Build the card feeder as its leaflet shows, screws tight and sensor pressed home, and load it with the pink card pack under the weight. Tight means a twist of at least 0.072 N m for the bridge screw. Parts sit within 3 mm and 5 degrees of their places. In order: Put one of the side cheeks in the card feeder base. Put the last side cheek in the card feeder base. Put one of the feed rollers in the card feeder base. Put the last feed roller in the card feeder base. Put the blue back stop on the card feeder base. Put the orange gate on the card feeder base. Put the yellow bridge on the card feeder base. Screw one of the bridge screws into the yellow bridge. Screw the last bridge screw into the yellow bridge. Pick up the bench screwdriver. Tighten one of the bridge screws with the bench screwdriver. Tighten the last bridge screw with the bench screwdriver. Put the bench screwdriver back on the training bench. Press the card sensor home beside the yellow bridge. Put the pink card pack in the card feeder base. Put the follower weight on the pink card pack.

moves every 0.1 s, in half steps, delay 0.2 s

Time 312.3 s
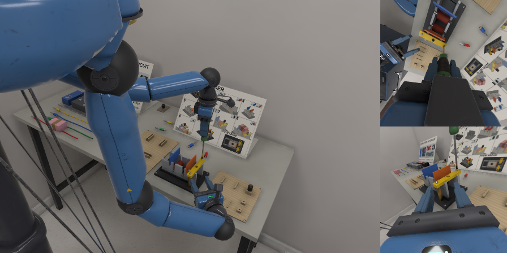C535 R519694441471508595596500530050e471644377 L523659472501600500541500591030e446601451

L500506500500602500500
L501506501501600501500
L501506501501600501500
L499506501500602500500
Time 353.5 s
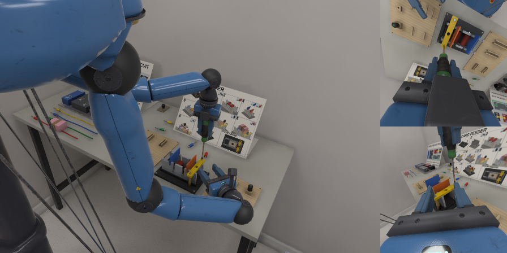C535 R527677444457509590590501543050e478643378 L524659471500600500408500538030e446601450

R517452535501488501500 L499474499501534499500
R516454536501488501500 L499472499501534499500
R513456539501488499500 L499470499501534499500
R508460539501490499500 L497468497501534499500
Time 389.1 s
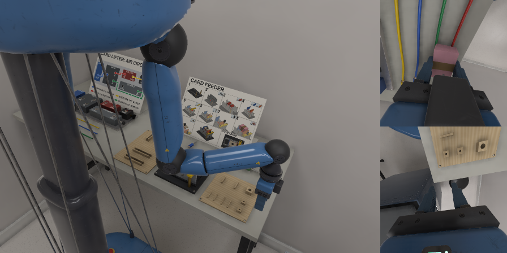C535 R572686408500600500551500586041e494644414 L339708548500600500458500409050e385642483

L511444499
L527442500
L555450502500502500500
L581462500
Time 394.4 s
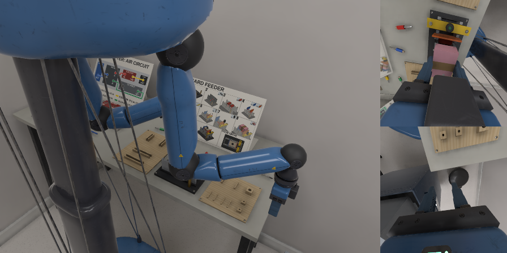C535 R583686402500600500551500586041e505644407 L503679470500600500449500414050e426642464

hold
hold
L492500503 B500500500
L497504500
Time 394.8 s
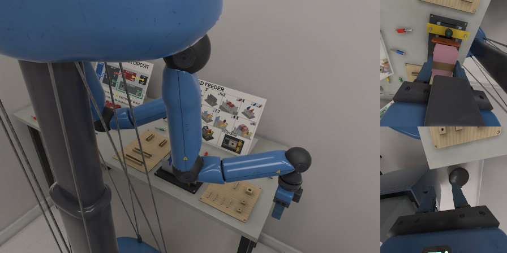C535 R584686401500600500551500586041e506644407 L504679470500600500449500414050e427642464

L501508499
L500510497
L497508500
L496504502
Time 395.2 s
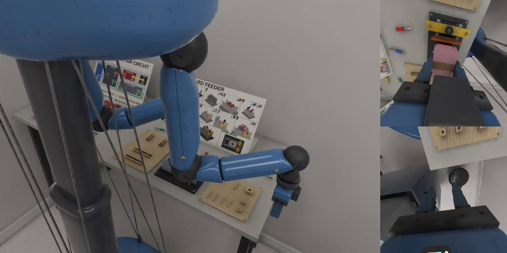C535 R584686401500600500551500586041e506644407 L503680470500600500449500414050e426642464

L496502502
hold
hold
hold
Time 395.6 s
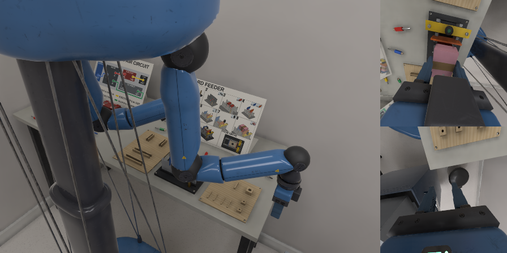C535 R584686401500600500551500586041e506644407 L503681470500600500449500414050e425642463

hold
hold
hold
hold
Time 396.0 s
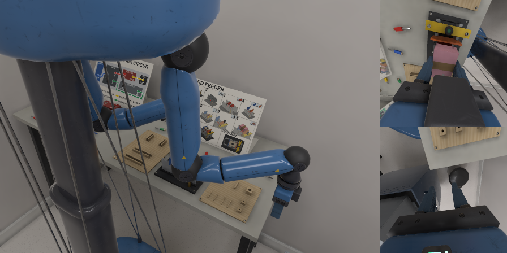C535 R584686401500600500551500586041e506644407 L503681470500600500449500414050e425642463

hold
hold
hold
L501498499
L504498498
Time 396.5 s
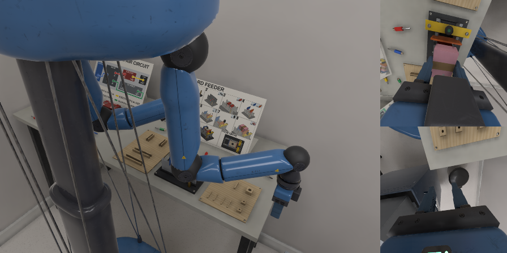C535 R584686401500600500551500586041e506644407 L503681470500600500449500414050e425642463

L504500498
hold
L501500499
L501502499
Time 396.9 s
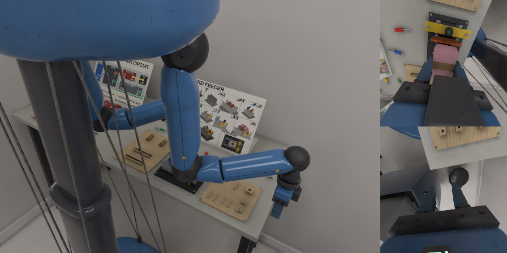C535 R584686401500600500551500586041e506644407 L504681469500600500449500414050e426642463

L500502500
L500502500
L500504500
L500504500
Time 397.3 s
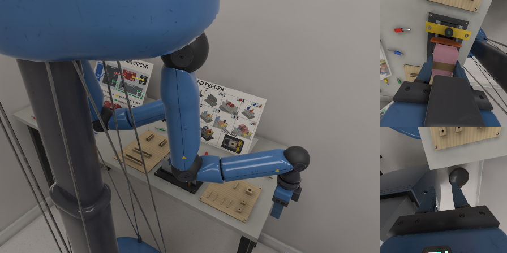C535 R584686401500600500551500586041e506644407 L504682469500600500449500414050e426642463

hold
hold
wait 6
L500502500
L499504499
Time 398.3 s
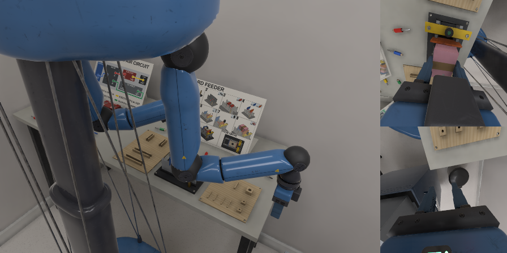C535 R584686401500600500551500586041e506644407 L504683469500600500449500414050e426642463

L499506499
L499506499
L500508500
L500510500
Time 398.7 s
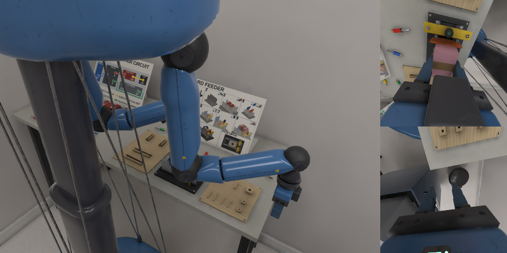C535 R584686401500600500551500586041e506644407 L504684469500600500449500414050e425642463

L500512500
L499512499
L499512499
L500510500
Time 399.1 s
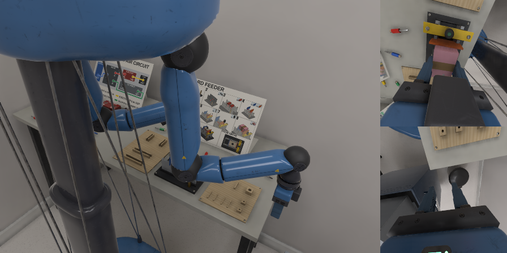C535 R584686401500600500551500586041e506644407 L504687469500600500449500414050e425642463

L500510500
L500510500
L499508499
L499504499
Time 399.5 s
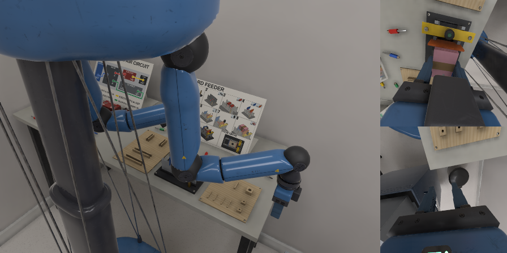C535 R584686401500600500551500586041e506644407 L504689469500600500449500414050e425642463

L500502500
L499502501
L500502500
L500504500
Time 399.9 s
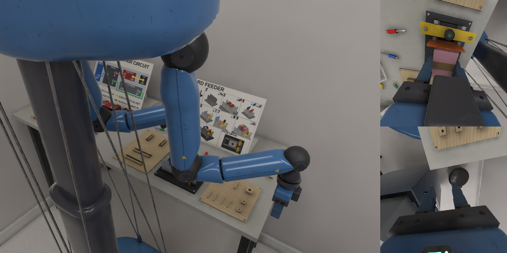C535 R584686401500600500551500586041e506644407 L504690469500600500449500414050e424642463

hold
hold
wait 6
L500502500
L500504500
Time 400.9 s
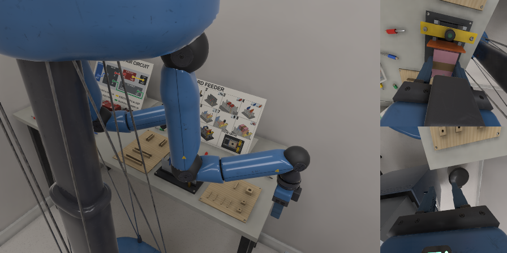C535 R584686401500600500551500586041e506644407 L504691469500600500449500414050e424642463

L499508499
L499510499
L500510500
L500508500
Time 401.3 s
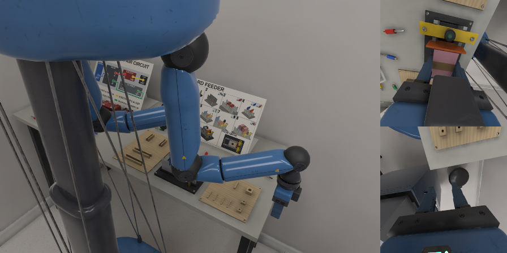C535 R584686401500600500551500586041e506644407 L504693469500600500449500414050e424642463

L500508500
L500508500
L500504500
L500502500
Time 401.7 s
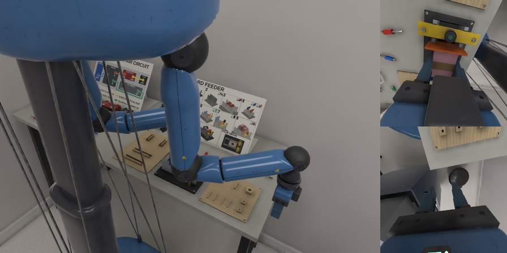C535 R584686401500600500551500586041e506644407 L504695469500600500449500414050e424642463

hold
L500500500
L500500500
hold
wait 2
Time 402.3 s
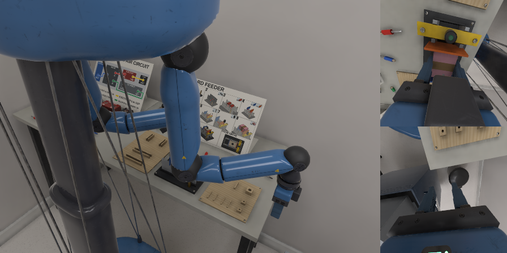C535 R584686401500600500551500586041e506644407 L504696469500600500449500414050e424642463

hold
hold
hold
hold
L500500500500500500516
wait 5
L499500499
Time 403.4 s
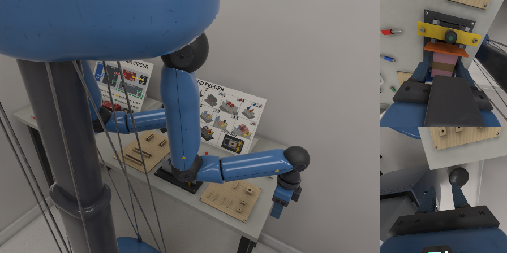C535 R584686401500600500551500586041e506644407 L504696469500600500449500414066e424642463

hold
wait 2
L500490500
L500478500
L501460501
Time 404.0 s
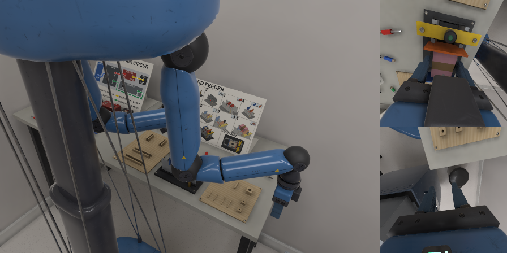C535 R584686401500600500551500586041e506644407 L504696469500600500449500414066e424642463

L497450506500498500484
L488456525500488497500
L478470542500478494500
L472486558500470494500
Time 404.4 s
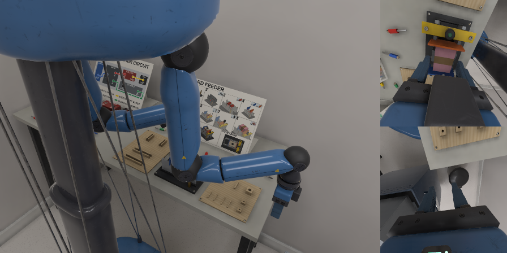C535 R584686401500600500551500586041e506644407 L503687470500600500451500413066e424642464

L466498567501466493500
L467502570500464492500
L468502568500464492500
L469500569502464491500
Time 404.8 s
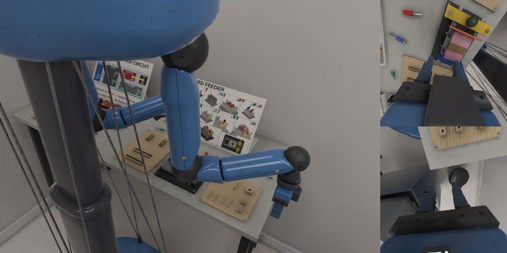C535 R584686401500600500551500586041e506644407 L497684483506600500472502404050e416643465

L469502569502464491500
L471502568501464493500
L471502568500464492500
L469500569501464490500
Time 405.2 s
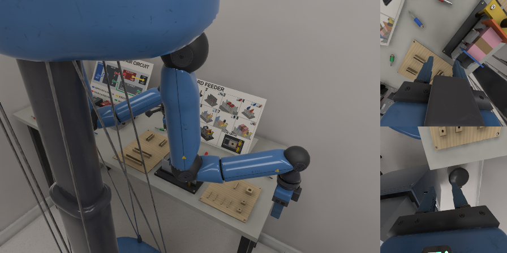C535 R584686401500600500551500586041e506644407 L490684499512599503500503400050e411644464

L467498570502464491500
L467500570501466493500
L468500568501464493494
L469500569502464491500
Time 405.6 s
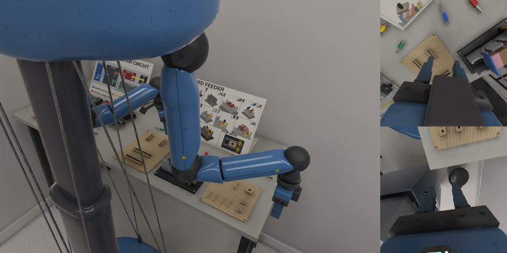C535 R584686401500600500551500586041e506644407 L483684514518598507527502404050e409644464

L474502571502464491500
L480502573503464494500
L484502574506464497500
L487502577508464497500
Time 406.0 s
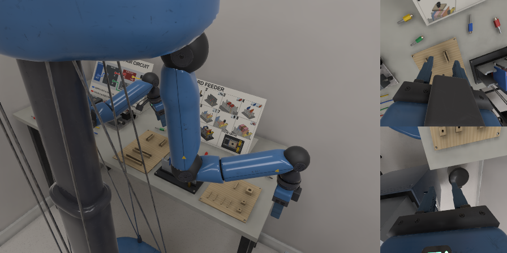C535 R584686401500600500551500586041e506644407 L477685530521597513553499415044e410644466

L487504577508464497500
L488502578507464495500
L488502578507464495500
L490502577507464495500
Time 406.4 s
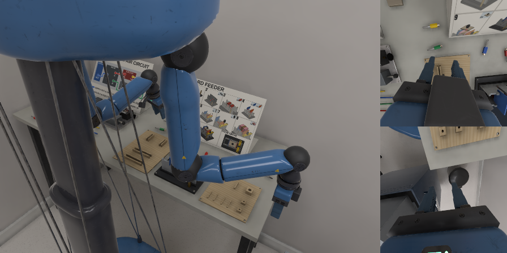C535 R584686401500600500551500586041e506644407 L474686547519595523574501432044e414643472

L488500576507464495500
L488500576507464495500
L485502576508464497500
L487504577508464497500
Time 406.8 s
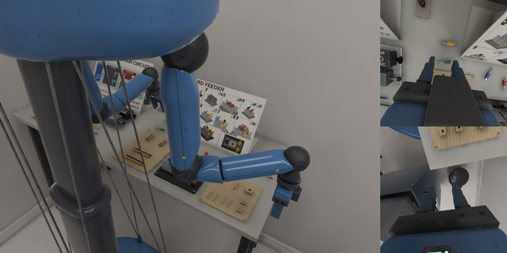C535 R584686401500600500551500586041e506644407 L471686564515594532589501455044e419641480

L488504578506466497500
L497504581504474498500
L504504585504482498500
L510504590503486500500
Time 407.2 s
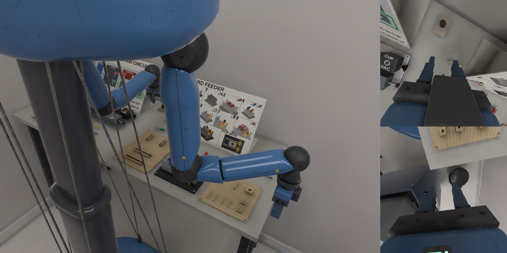C535 R584686401500600500551500586041e506644407 L469687581508592539598500480044e424637491

L514504588503490500500
L512504579503492500500
L507504563501492499500
L506502544
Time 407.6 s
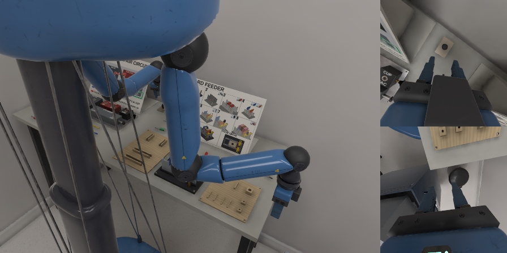C535 R584686401500600500551500586041e506644407 L471689601504591541600500490044e431628508

L505500524500498500500
L502498510
hold
hold
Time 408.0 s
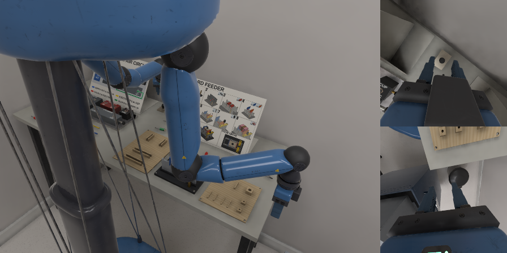C535 R584686401500600500551500586041e506644407 L472689610503591542600500494044e434622515

hold
hold
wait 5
R500508500e500508500 L500510500e500510497
R500524500e500524500 L500526500e500526497
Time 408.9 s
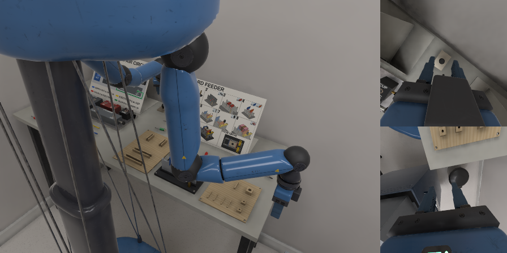C535 R584686401500600500551500586041e506644407 L472689610503591542600500494044e434622515

R500540500e500538500 L500540500e500538500
R500546500e500542500 L500546500e500542500
R500546500e500542500 L500544500e500542500
R500538500e500540500 L500538500e499542499
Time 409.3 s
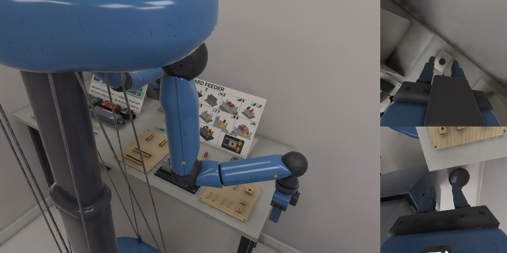C535 R584694401500600500551500586041e506651407 L472697609503591542600500494044e434629515

R499524499e500534500 L500524500e500536497
hold
hold
R500500500
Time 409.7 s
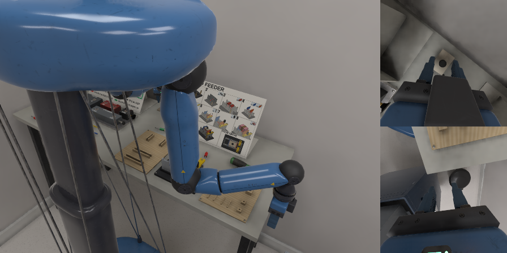C535 R584700401500600500551500586041e506658407 L472703610503591542600500494044e434636515

hold
hold
hold
hold
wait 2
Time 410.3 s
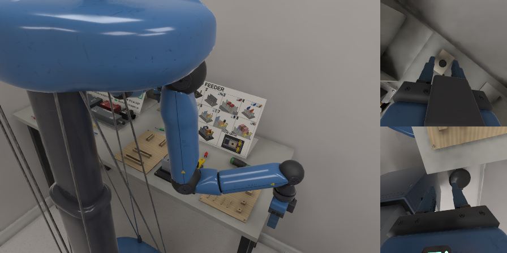C535 R584700401500600500551500586041e506657407 L472703609503591542600500494044e434636515

hold
L500502500
L500506500
L500512500
L499518501
L500524503
L501526501
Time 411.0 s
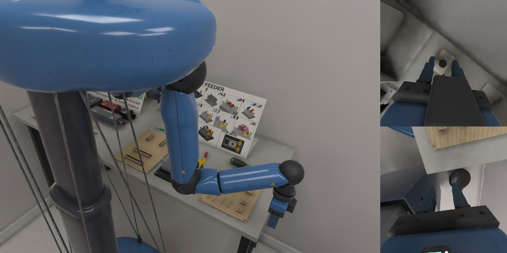C535 R584700401500600500551500586041e506657407 L472705610503591542600500494044e434635515

L500524500
L500520500
L499514501
L500508500
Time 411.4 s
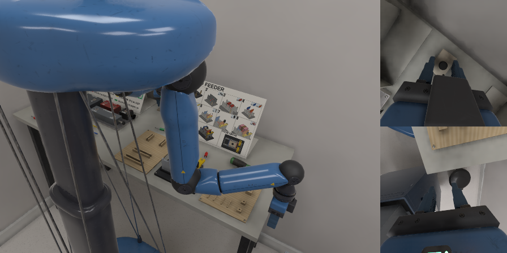C535 R584700401500600500551500586041e506657407 L472710610503591542600500494044e436633518

hold
hold
hold
hold
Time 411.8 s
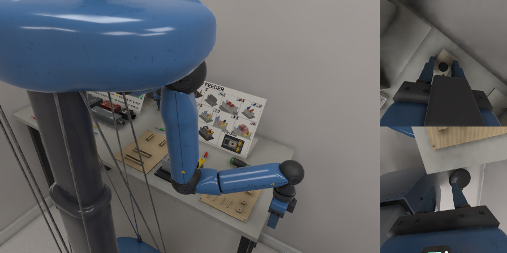C535 R584700401500600500551500586041e506657407 L472712610503591542600500494044e436632518

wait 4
L499500499500500500460
L499500499500500500460
L500500500500500500460
L500500500500500500460
L500500500500500500472
hold
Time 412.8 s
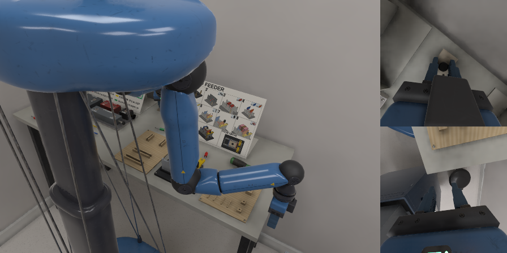C535 R584700401500600500551500586041e506657407 L472712610503591542600500494021e436632518

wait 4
L500492500
L500484500
L500472500
L498462496
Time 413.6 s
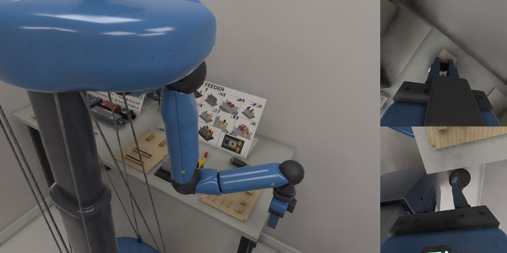C535 R584700401500600500551500586041e506657407 L472711610503591541600500494021e436633517

L496454480501506501500
L495452461501512501500
L493456442501516499500
L488458430500520500500
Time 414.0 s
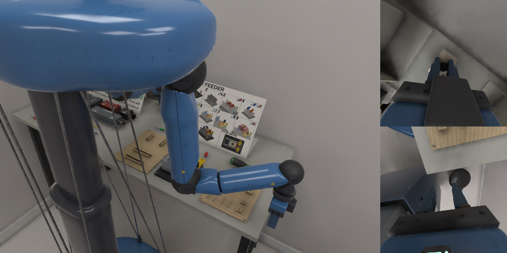C535 R584700401500600500551500586041e506657407 L472702606504591542599500489021e432640510

L488462424500522500500
L488462424500522500500
L491464424500522500500
L492464423500522500500
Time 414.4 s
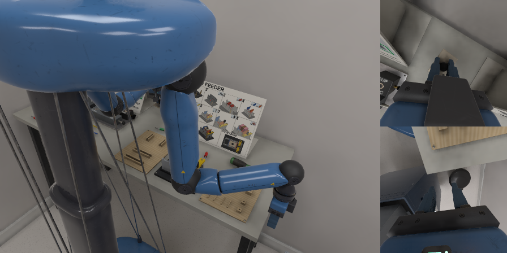C535 R584700401500600500551500586041e506657407 L469693590511591541597500474021e425649495

L495466422500524500500
L498468422500524500500
L507476420499526501500
L519486417499528501500
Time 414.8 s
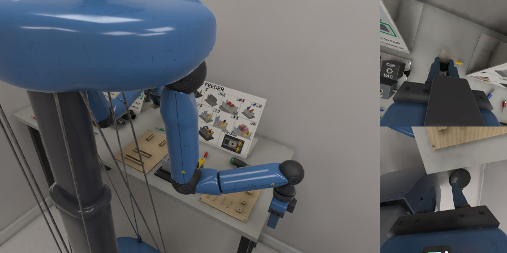C535 R584700401500600500551500586041e506657407 L467686573518590538590500457021e419654483

L524492417500528500500
L526494415499528499500
L527492417499530499500
L526492418500530500500
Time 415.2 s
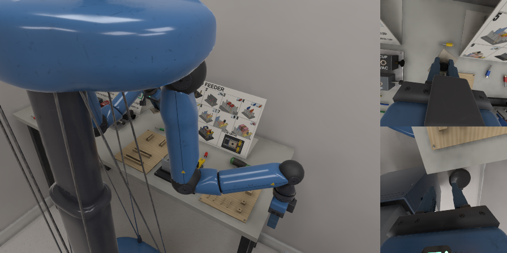C535 R584700401500600500551500586041e506657407 L472683554526591533580500439021e414657472

L527492417500528500500
L528492415500528500500
L526492415499528499500
L524492414499530499500
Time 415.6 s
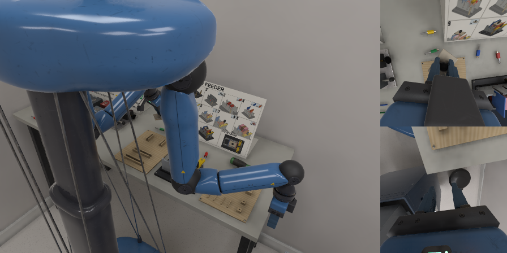C535 R584700401500600500551500586041e506657407 L478682536532591527565500424021e409658464

L527492414500530500500
L527492414500528500500
L530496416499528499500
L533498419499528499500
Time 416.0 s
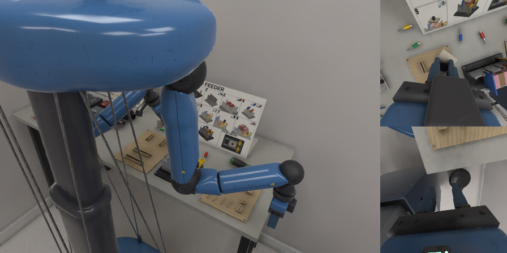C535 R584700401500600500551500586041e506657407 L484680517537591520546500411021e403657459

L536498419500528500500
L538500419500528500500
L537502420499528499500
L537502423499528499500
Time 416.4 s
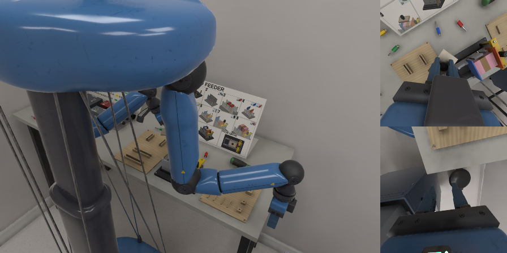C535 R584700401500600500551500586041e506657407 L491680499540591512527500404021e401657459

L539502422500528500500
L539500422500526500500
L537500423499524499500
L533502428497524500500
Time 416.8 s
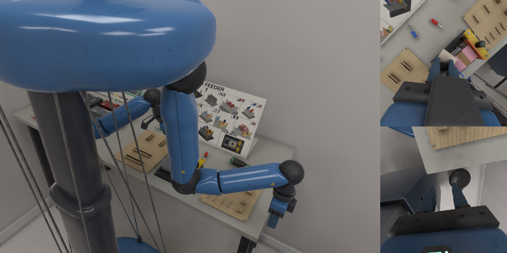C535 R584700401500600500551500586041e506657407 L499681482542591503506501400021e402657461

L526504448497518500500
L517506469500512500500
L508510485
L501510496
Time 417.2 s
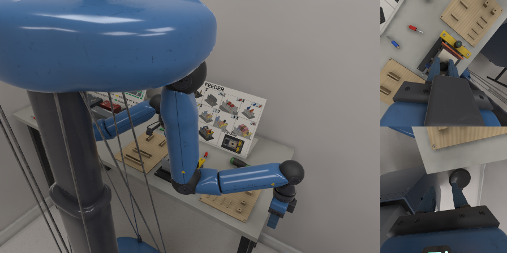C535 R584700401500600500551500586041e506657407 L505682470542591497492500400021e406658462

hold
hold
hold
hold
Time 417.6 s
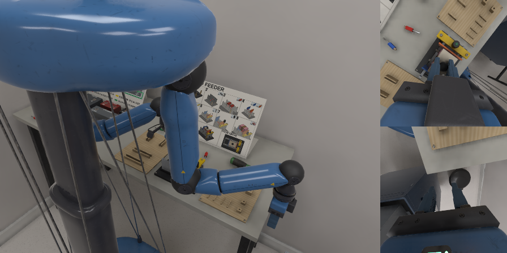C535 R584700401500600500551500586041e506657407 L505683469542591496492500400021e405658462

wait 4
L500500500
L501502501
L501502501
L501504501
L500506500
L499508499
